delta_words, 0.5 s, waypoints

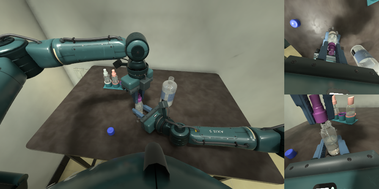R -17 407 316, -69 21 69, 71 0 70, 33. L -15 332 310, 0 100 0, 70 0 71, 22. Base. Head 5 45. Camera 441, 0 71 71, 100 0 0

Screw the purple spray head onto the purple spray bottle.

R right 0 close 33 L close 22
